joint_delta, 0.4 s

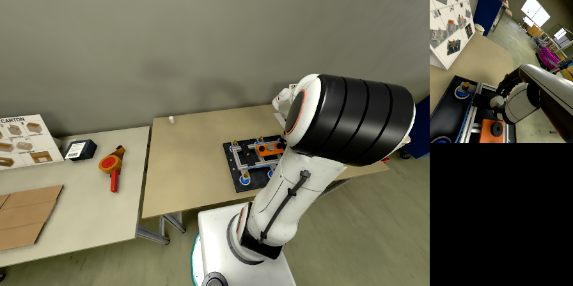R joints 31 6 119 -63 64 86, 414 -355 136, 0 1 -100, -29 -96 0, 38, tips 21 37 176, 34 96 178, 8 96 178, -14 58 92, -31 56 85. Torso joints 514. Base. Camera 16 141 726, 62 -12 -78, -19 -98 0

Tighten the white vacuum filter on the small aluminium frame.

R522455553513376434492t500504500i500496500m500495499r500499501l500500500 B500500500
